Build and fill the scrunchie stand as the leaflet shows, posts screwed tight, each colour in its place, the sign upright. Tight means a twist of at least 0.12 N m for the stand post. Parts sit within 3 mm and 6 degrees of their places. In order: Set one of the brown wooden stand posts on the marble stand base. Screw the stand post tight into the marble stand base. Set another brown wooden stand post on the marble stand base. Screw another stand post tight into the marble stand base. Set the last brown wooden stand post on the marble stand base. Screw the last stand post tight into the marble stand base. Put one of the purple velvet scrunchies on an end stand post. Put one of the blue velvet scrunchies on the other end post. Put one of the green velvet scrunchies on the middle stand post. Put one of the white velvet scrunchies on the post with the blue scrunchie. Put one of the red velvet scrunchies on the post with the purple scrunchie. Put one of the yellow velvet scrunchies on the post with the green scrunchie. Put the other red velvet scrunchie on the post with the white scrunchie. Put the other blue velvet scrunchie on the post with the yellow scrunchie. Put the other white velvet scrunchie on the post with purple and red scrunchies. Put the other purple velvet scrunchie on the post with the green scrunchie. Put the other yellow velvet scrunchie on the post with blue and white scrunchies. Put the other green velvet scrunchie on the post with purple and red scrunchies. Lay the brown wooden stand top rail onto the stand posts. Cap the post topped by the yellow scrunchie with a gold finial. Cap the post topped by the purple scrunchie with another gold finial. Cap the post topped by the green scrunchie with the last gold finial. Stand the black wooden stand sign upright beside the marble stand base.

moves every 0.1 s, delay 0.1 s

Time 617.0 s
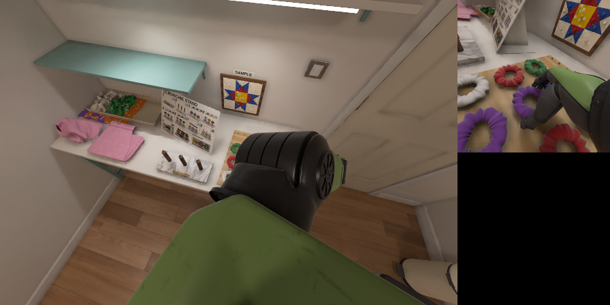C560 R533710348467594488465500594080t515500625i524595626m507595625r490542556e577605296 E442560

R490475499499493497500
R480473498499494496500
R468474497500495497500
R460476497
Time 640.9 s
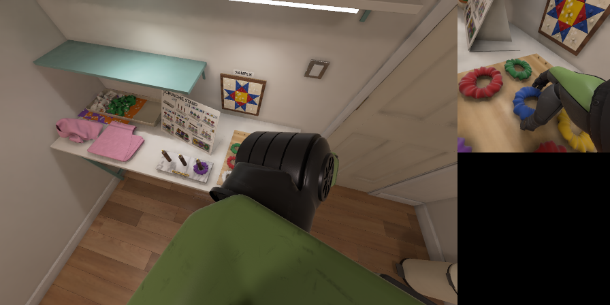C560 R537713361473596494478500598081t515499624i524594625m506596625r490540565e570609300 E442560

Rt500512501m500493500r500500497
Rt500512501r500500497
hold
Rr500500497
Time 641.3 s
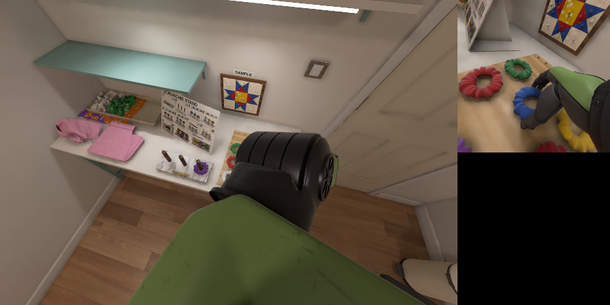C560 R537713361473596494478500598080t515499625i524594626m506595625r490540561e571609300 E442560

hold
R500499500t501513501r500501497
R500495500500499500500
R500489500500497500500
R501483500500494499500r500501498
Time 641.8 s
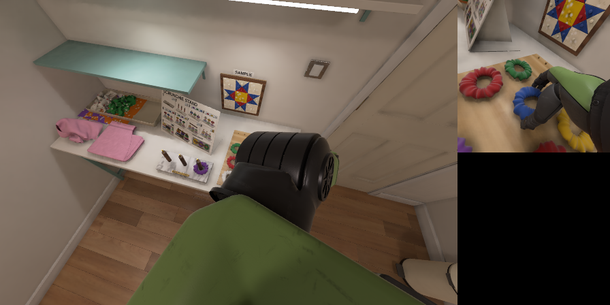C560 R537711361474596494477500597080t515499625i524594626m506595625r490541558e572606301 E442560

R500480500500492499500
R497481500500493498500
R492484499500495496500i499493501r500501499
R485486498500496496500
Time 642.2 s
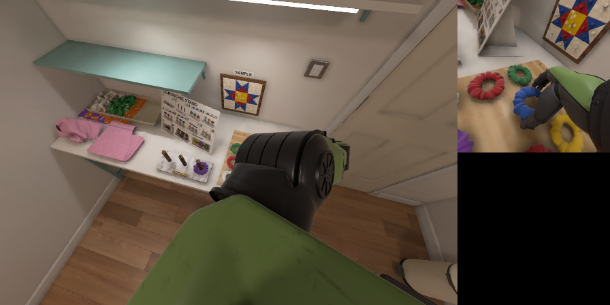C560 R537704361477597492468500595080t515499625i524594626m506595625r490542556e578599305 E442560

R479487497501496498500
R472486497501496499500
R465485496502497500500
R459483496502497501500
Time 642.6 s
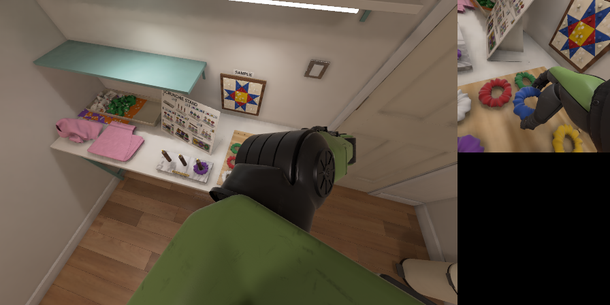C560 R527698360481598492463500593080t515499625i524594626m506595625r490543556e578596307 E442560

R455481496503497502500
R454481496503498502500
R453481496503500503500
R454481497503500504500
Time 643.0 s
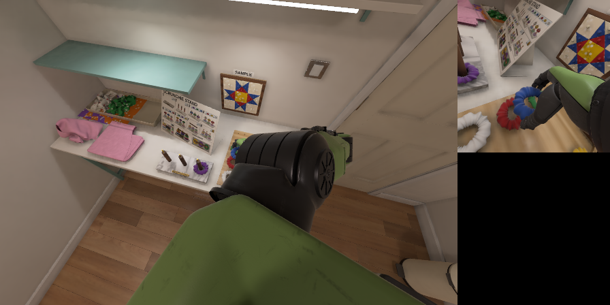C560 R508690359478598496460495591080t515499625i524594626m506595625r490543556e576599307 E442560

R454480499503501504500
R454480500503501503500
R452480500503502503500
R453480501503503504500
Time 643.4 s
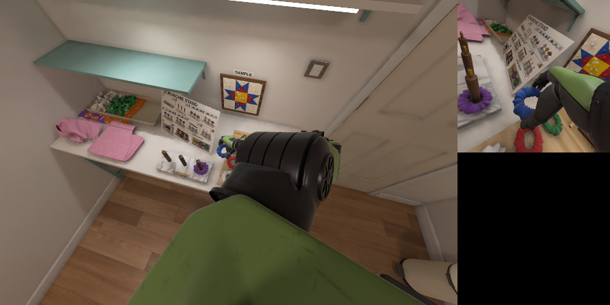C560 R488682358474596501462489592080t515499625i524594626m506595625r490543556e569608305 E442560

R455481501502503504500
R455483502501503503500
R454484502501503503500
R453485503500503504500
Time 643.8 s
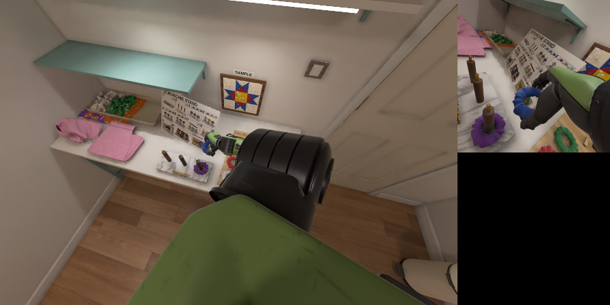C560 R468674359469595505467485593080t515499625i524594626m506595625r490543556e555618302 E442560

R453487504499503504500
R452488503498502503500
R451489501497501503500
R450492499496500503500
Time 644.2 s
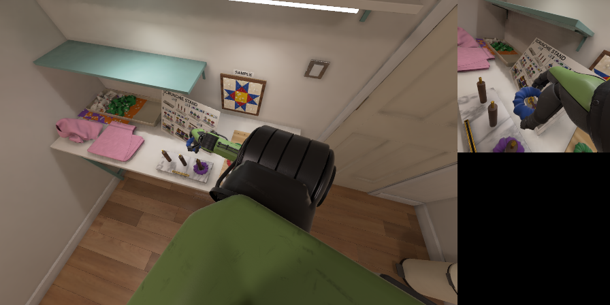C560 R448668360464593504471485594080t515499625i524594626m506595625r490543556e535627300 E442560

R450495498496499502500
R451498497496498501500
R452501497495497500500
R455504497495497499500
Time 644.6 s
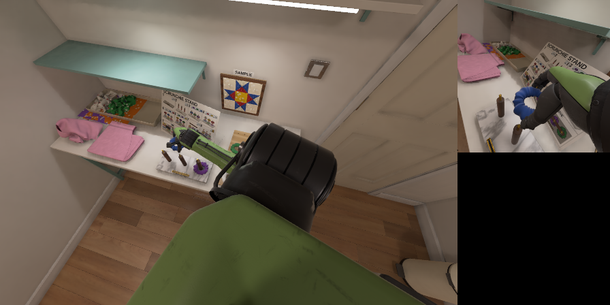C560 R427667359462593497470490595080t515499625i524594626m506595625r490543556e513629298 E442560

R460506497496496498500
R468508497497496497500
R475508498497496497500
R482507499498497497500
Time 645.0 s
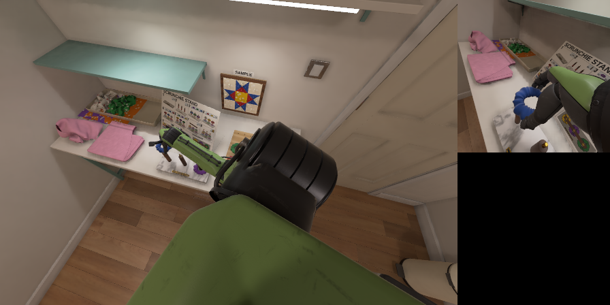C560 R411670357466594490464497593080t515499625i524594626m506595625r490543556e498626299 E442560

R489506500499498498500
R495503500
R499501500
hold
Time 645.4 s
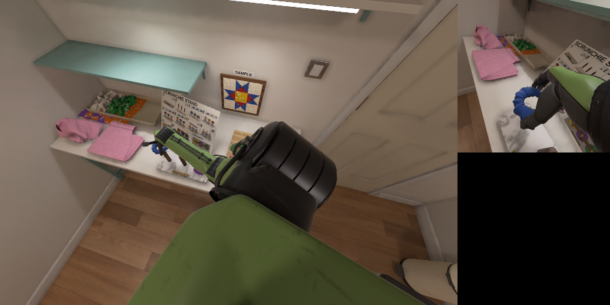C560 R407672357469594488462500592080t515499625i524594626m506595625r490543556e494625300 E442560

hold
R500504499500499499500
R500508498
R499513499500499500500
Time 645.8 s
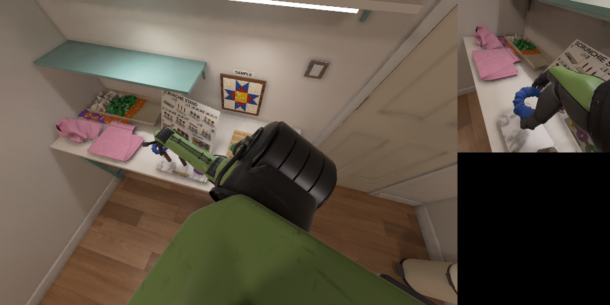C560 R407673357470594487461500592080t515499625i524594626m506595625r490543556e493625300 E442560

R500518500
R500520500
R501522500500499500500
R500522500
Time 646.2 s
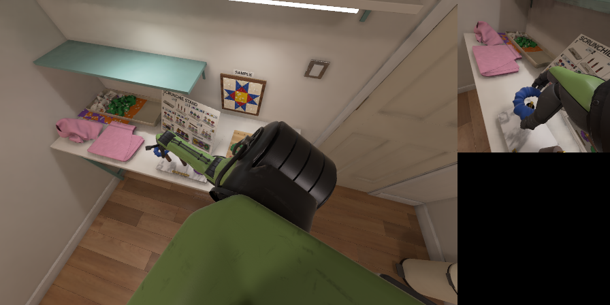C560 R407681357470594487460500592080t515499625i524594626m506595625r490543556e492624300 E442560

R499523500
R500523500
R501523500500499500500
R501521500
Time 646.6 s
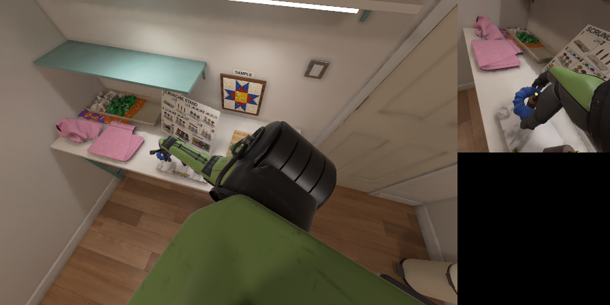C560 R407691357470594487459500591080t515499625i524594626m506595625r490543556e489622301 E442560

R500520500
R500515500
R500511500
R500506501i498493500m501494500
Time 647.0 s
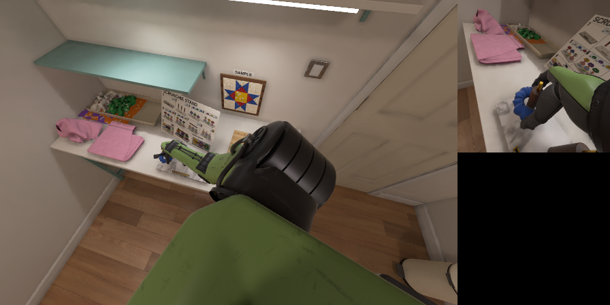C560 R407699357470594486459500591080t515499625i524594626m506595625r490543556e484620303 E442560

hold
hold
R501499500
hold
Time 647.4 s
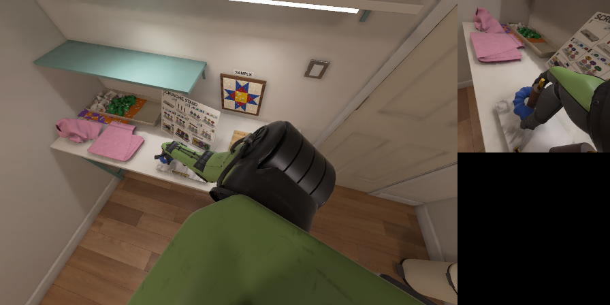C560 R406700357470594486459500591080t515499625i523594625m506595625r490543556e484619303 E442560

hold
Rt501509501i499495501m500495500
Rt500503500i500498500m500498500
Rt500499500i500501500m500501500
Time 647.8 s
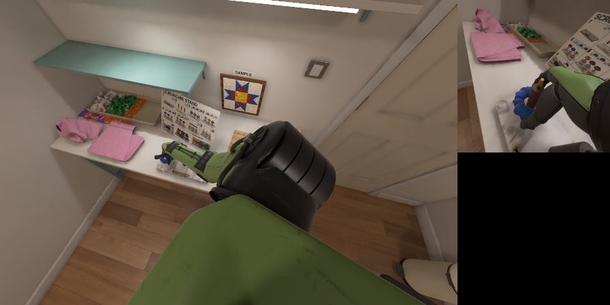C560 R407700357470594486459500591081t515499625i523594625m506595625r490543556e484620303 E442560

Rt500498500i500502500m500502500
Rt500497500i500504500m500504500
Rt500496500i500504500m500505500
Rt500492499i500507500m500509500r500498504
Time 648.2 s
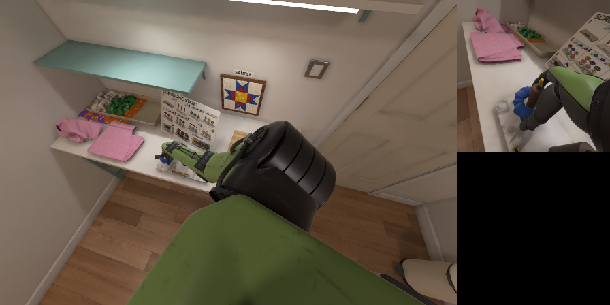C560 R407700357470594486459500591087t515496624i523597625m506598625r490543556e484620303 E442560

Rt500493499r500497506
Ri500506499r500498508
hold
Rr500500504
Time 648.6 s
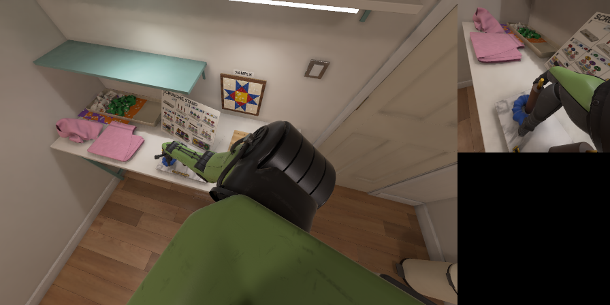C560 R407699357470594486459500591096t515488623i523605625m506606625r490540562e484620303 E442560

Rr500500503
hold
hold
R499496500
R499490500
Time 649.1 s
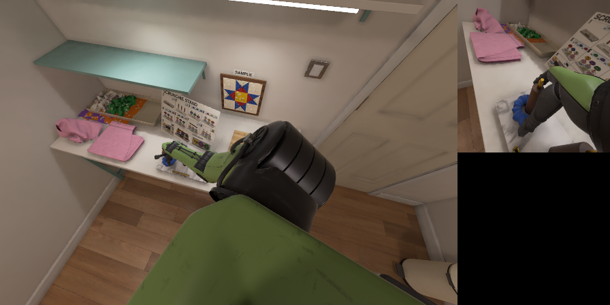C560 R407699357470594486459500591096t515488623i524606624m506606625r490540566e484620303 E442560

R501486500500502502500
R503484500499505504500
R506483500497507505500
R509483499497508506500
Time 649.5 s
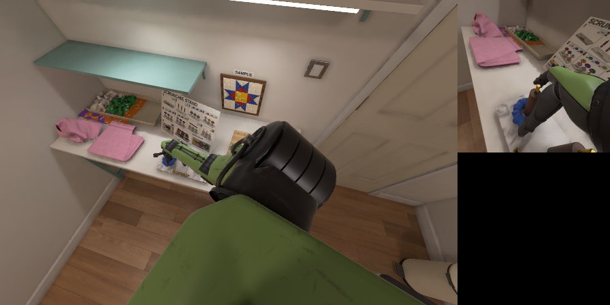C560 R407693357466593487463500593096t515488623i524606624m506606625r490540566e490623300 E442560

R515485497497508506500
R520486496496509505500
R527487494496509504500
R534489492496509504500
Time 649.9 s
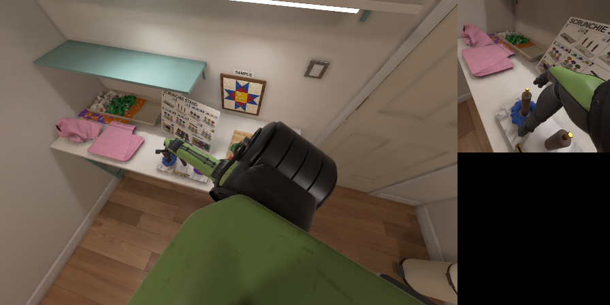C560 R414686356457589487475502597096t515488623i524606624m506606625r490540566e503628297 E442560

R541491491496509503500
R545492490496509502500
R546495490497508500500
R546498489497508499500
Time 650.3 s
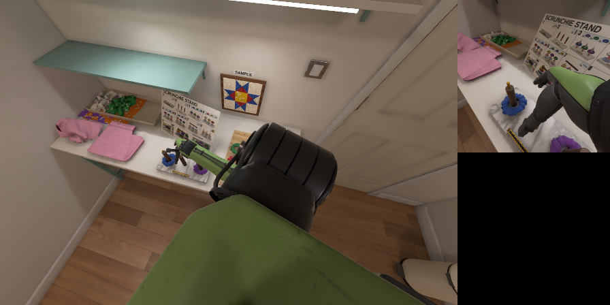C560 R432682353452587488488507599096t515488623i524606624m506606625r490540566e522631293 E442560

R546500489497507498500
R548502489497507498500
R548504492497507497500
R549505494497507496500
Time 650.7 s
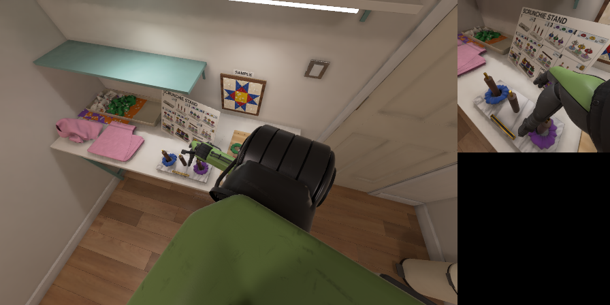C560 R452682348453588490499511599096t515488623i524606624m506606625r490540566e541628291 E442560

R548506497498507495500
R548508499498507495500
R548510501498507495500
R547510502498507495500
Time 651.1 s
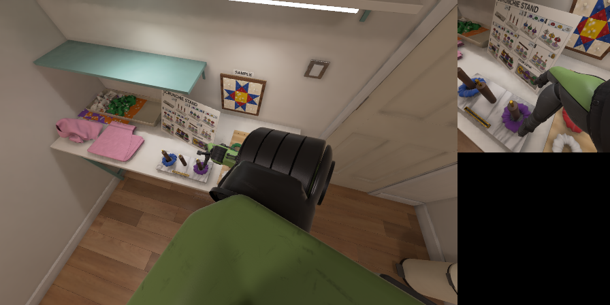C560 R473685348458590491511515598096t515488623i524606624m506606625r490540566e557621293 E442560

R546510502498507495500
R545509503498507495500
R545509504499507494500
R545509505499507494500
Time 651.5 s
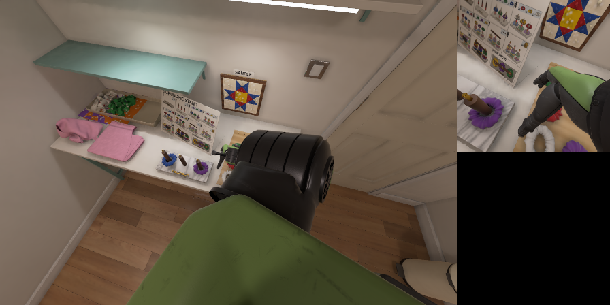C560 R493690349464593493522516596096t515488623i524606624m506606625r490540566e568613296 E442560

R546509506499508494500
R547509507499508495500
R547509507500508495500
R546508507500508495500
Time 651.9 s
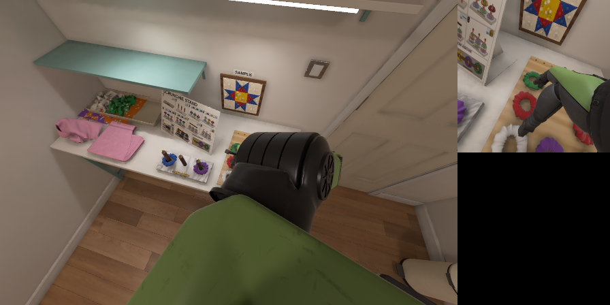C560 R513694352470595495534515593096t515488623i524606624m506606625r490540566e575604300 E442560

R546506506500508495500
R548504505500509495500
R549504505500509495500
R548504504500509495500
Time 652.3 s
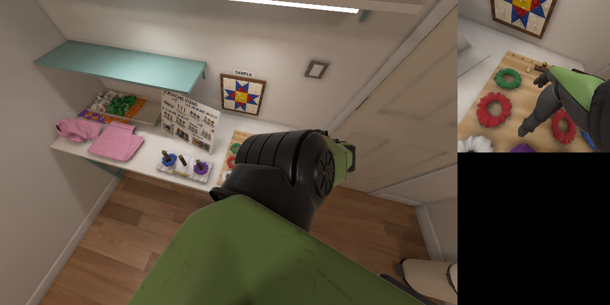C560 R534696354477597499546512588096t515488623i524606624m506606625r490540566e580597303 E442560

R548503504501509495500
R547502504501510496500
R546503503501510497500
R547503503502511497500
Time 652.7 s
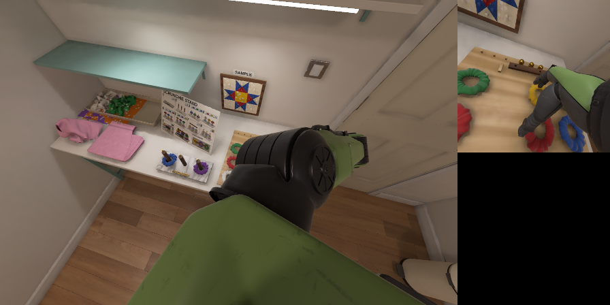C560 R554698356482598502559509581096t515488623i524606624m506606625r490540566e584591304 E442560

R547503503502511497500
R547503502502511497500
R544502502503511498500
R540501502503511499500
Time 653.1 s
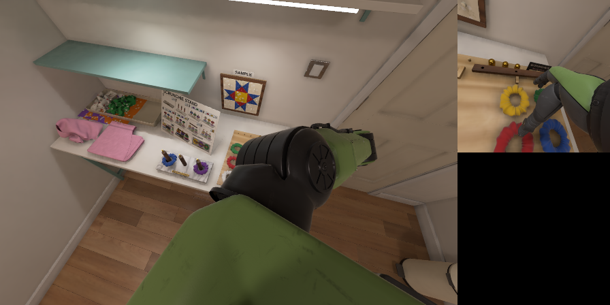C560 R575699358487599508571504570096t515488623i524606624m506606625r490540566e585589303 E442560

R534500502503509499500
R526500501503508499500
R518499501502506499500
R512499501501504500500
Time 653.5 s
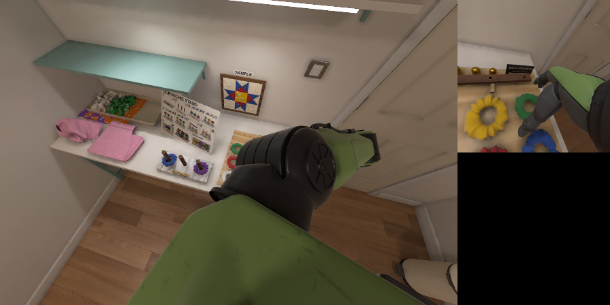C560 R588700358489598513580501560096t515488623i524606624m506606625r490540566e586589302 E442560

R507499501
R502500500
R500500500
hold
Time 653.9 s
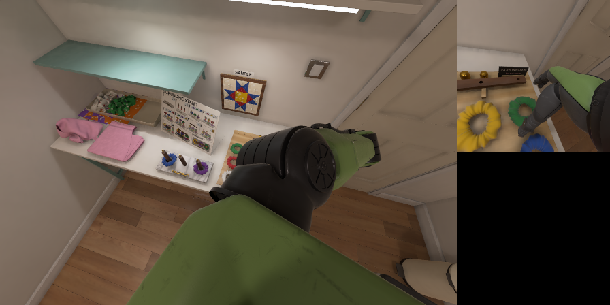C560 R591699359489598514581500559096t515488623i524606624m506606625r490540566e586589302 E442560

hold
hold
R499500499
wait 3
R500504500500501500500
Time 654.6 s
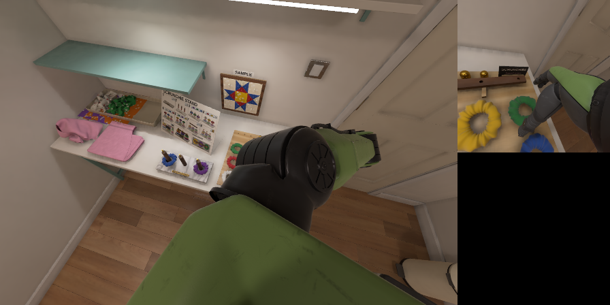C560 R591699359489598514581500559096t515488623i524606624m506606625r490540566e586589302 E442560

R500509499500502500500
R500514499500503500500
R500518499500504500500
R500520500500504500500
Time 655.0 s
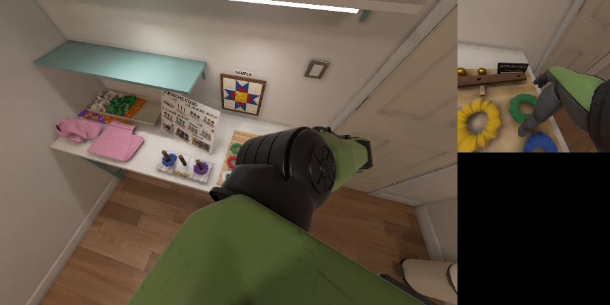C560 R591705358490598515583500555096t515488623i524606624m506606625r490540566e583596300 E442560

R500520500500505500500
R500516500500504500500
R499512500500503500500
R499507500500502499500
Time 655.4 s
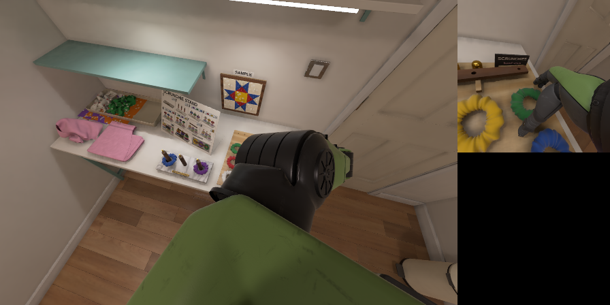C560 R591712358490598515586500551096t515488623i524606624m506606625r490540566e577604298 E442560

R500502500
hold
hold
Rt500508501i500496501m500496500
Rt500509501i500488501m500488500
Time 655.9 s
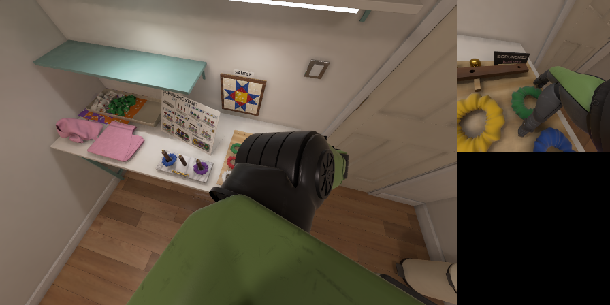C560 R591713358491598515587500550096t515490624i523605625m506606625r490540566e576605298 E442560

Ri500488501m500488500
Rt500506500i500495500m500495500
Rt500503500i500499500
Rt500506501m500499500r500500499
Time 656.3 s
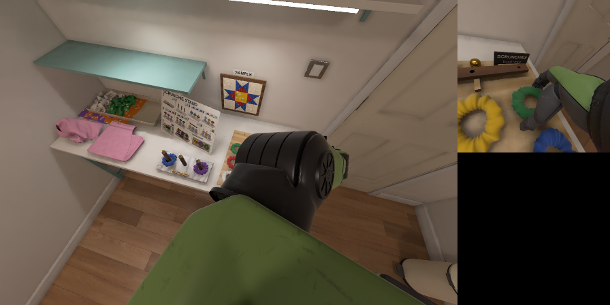C560 R591713358491598515587500550083t515498624i524596625m506597625r490540566e576605298 E442560

Rt500509501i500495501m500495500r500500497
Rt500511502i500494501m500494500
Ri500493501m500494500r500500497
Rt500512501i499493501m500493500r500500497
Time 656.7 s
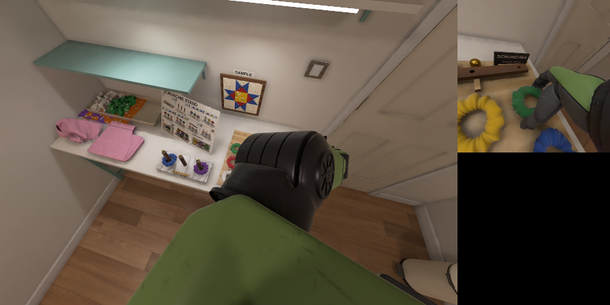C560 R591713358491598515587500550081t515499625i524595626m506595625r490540563e576605298 E442560

hold
Rm500494500r500500497
Rr500501497
R500499500
R500495500500499500500r500501497
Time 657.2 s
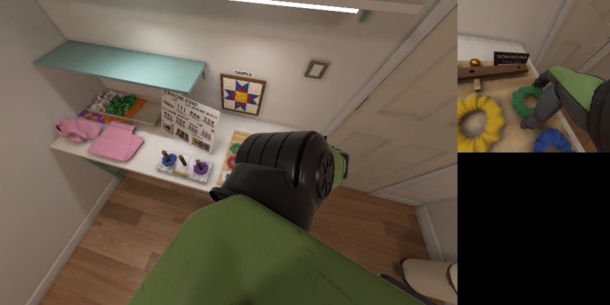C560 R591713358491598515587500550080t515499625i523594626m506595625r490541559e576605298 E442560

R500490500500497500500
R499483500500496500500
R499478499500495500500r500501499
R497479499499493498500
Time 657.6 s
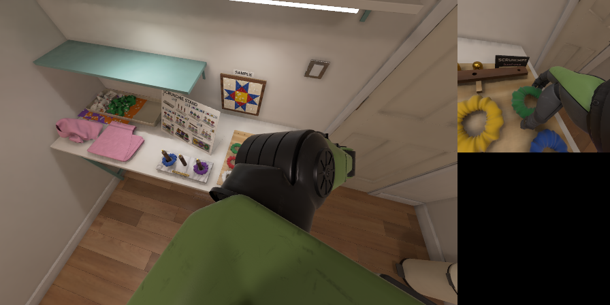C560 R591708358491598515585500553080t515499625i523594626m506595625r490541557e582597299 E442560

R495482501498492497500
R490485502498491496500
R485487502497491497500
R475488502497489498500
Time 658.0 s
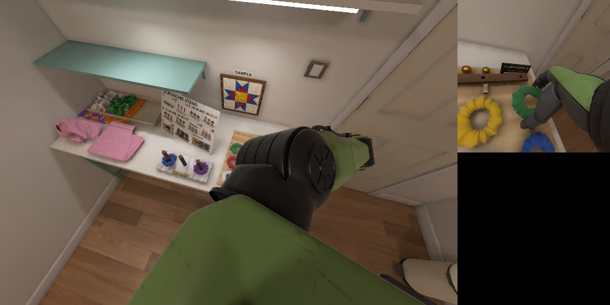C560 R587700359494599511577498563080t515499625i523594626m506595625r490542556e585590303 E442560

R466487503497488498500
R459488502497487499500
R454488501497487500500
R453490501498487501500
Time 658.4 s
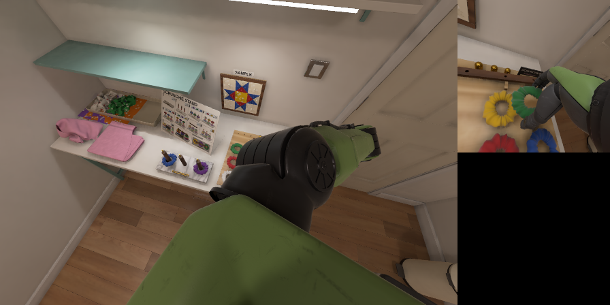C560 R572695359494600506565499576080t515499625i523594626m506595625r490542556e585586307 E442560

R453491502498488501500
R453492502499488502500
R453491502499488502500
R453490501499488502500
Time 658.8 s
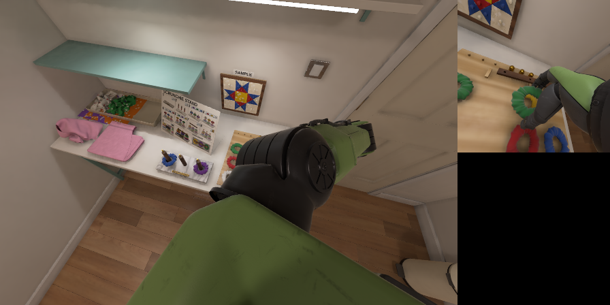C560 R552691360492600503550502587080t515499625i523594626m506595625r490542556e583587309 E442560

R452490501500488502500
R452490500500489502500
R453489499500489503500
R454488499501489503500
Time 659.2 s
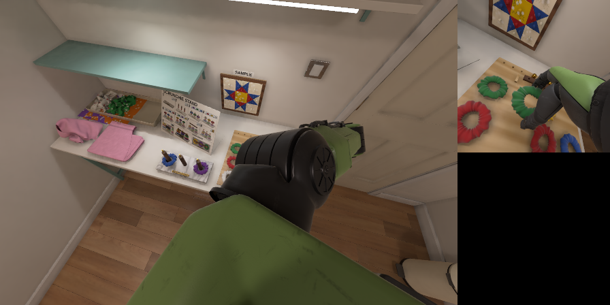C560 R532687360489599501535503594080t515499625i523594626m506595625r490542556e580592310 E442560

R454488499501489502500
R455488499501489502500
R455487499501489503500
R454488498502489504500
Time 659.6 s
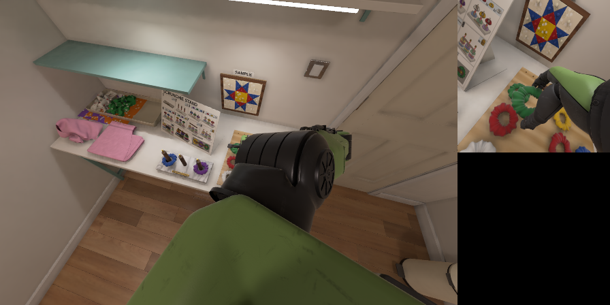C560 R512681360486599500518502598080t515499625i523594626m506595625r490542556e575599309 E442560

R453488498502490504500
R453488498502491504500
R454488497502491504500
R454488496502491504500
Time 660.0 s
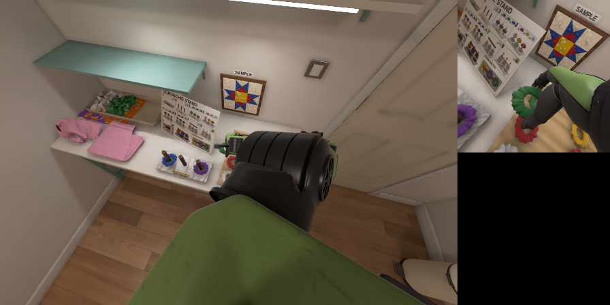C560 R492676359480598500504500600080t515500625i523594626m506595625r490542556e566609306 E442560

R452489496501492505500
R452489495501493505500
R453490495501493505500
R453492494501492504500
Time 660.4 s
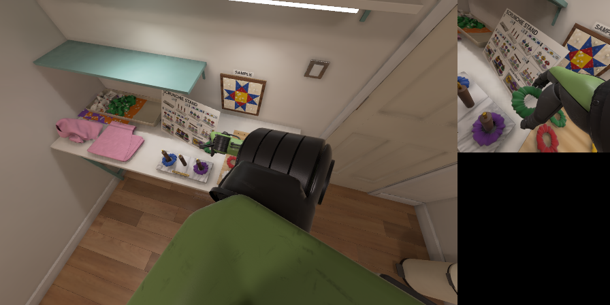C560 R472671357474597499492498600080t515500625i523594626m506595625r490542556e553620302 E442560

R453494493500492504500
R453495493500492503500
R454497493500492503500
R457501492499493502500t501511501r500501500
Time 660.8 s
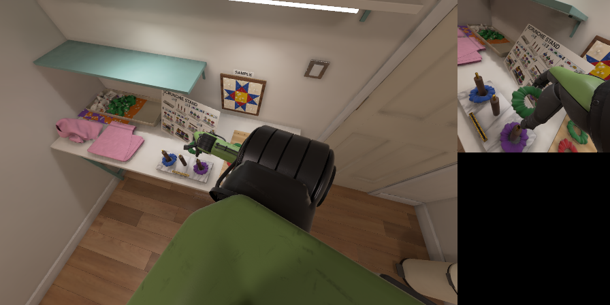C560 R452669354470595497481497598080t515500625i523594626m506595625r490542556e536627297 E442560

R462504493499493501500
R468506494499493500500
R475507496499494499500
R482507497499496499500
